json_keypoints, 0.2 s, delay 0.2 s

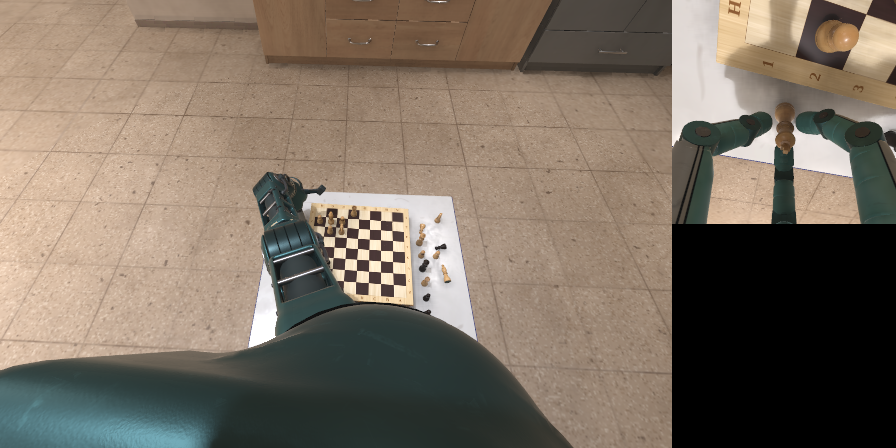R 533 319 447, 0 0 -100, -100 -1 0, 25, tips 0 -21 153, 18 10 152, -18 10 153. Camera 94 23 1264, 48 17 -86, 34 -94 0
{"arm": {"points": [533.0, 318.9, 567.3, 555.3, 319.0, 447.3, 510.3, 318.7, 447.3], "thumb": [0.0, -20.9, 152.5], "index": [18.2, 10.5, 152.1], "middle": [-17.8, 10.3, 152.8]}}

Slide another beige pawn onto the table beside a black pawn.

{"arm": {"points": [533.8, 312.0, 596.7, 556.6, 310.7, 476.7, 510.8, 313.2, 476.7], "thumb": [0.0, -21.2, 152.5], "index": [18.5, 10.4, 152.1], "middle": [-18.0, 10.9, 152.8]}}
